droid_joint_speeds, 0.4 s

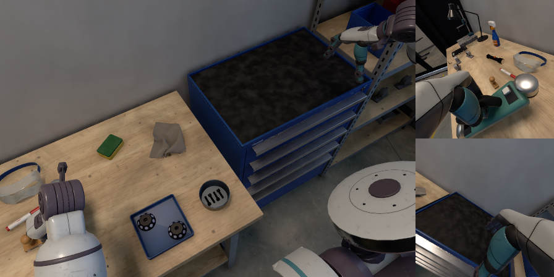R joints 146 67 -61 118 -90 105 -131, 590 -321 329, 0 0 -100, 100 0 0, 119, tips 21 -13 152, 30 130 154, 6 130 155. L joints 111 87 -47 103 64 -112 89, 603 680 173, 12 -16 -98, -14 -98 14, 0, tips 21 -51 150, 25 -65 152, 6 -60 152. Torso joints 279. Camera 121 438 1032, 51 -26 -82, -49 -87 -3

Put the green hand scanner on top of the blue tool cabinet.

[-0.02, 0.01, -0.01, 0.01, -0.01, -0.02, 0.00, 0.00, 0.000, 0.000, 0.000, 0.000, 0.000, 0.000, 0.000, 0.000, 0.000, 0.03, -0.06, -0.01, 0.04, 0.01, -0.03, 0.00, 1.00, 0.000, 0.000, 0.000, 0.000, 0.000, 0.000, 0.000, 0.000, 0.000, 0.008]
